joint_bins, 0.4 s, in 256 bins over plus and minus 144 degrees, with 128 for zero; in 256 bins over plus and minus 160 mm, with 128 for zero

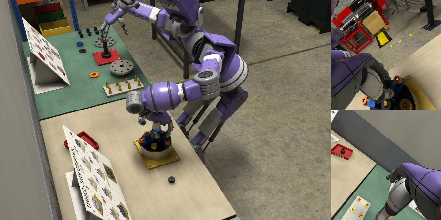R joints 133 49 -54 126 -94 113 -109, 422 -157 332, 0 0 -100, 100 0 0, 96, tips 15 -12 123, 21 106 124, 4 106 125, -13 107 122. L joints 143 59 -120 84 113 -115 -162, 426 390 123, 0 0 -100, 100 -9 0, 19, tips 17 -28 124, 23 -62 125, 9 -61 124, -10 -43 56. Torso joints 365. Base. Camera 888 1447 1211, -32 -70 -64, -90 43 -2

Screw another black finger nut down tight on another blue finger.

128 128 128 128 128 128 128 255 128 128 128 128 128 128 128 128 128 128 128 128 128 128 128 129 127 128 127 9 128 131 130 128 127 129 128 126 130 128 128 128 128 128 128 128
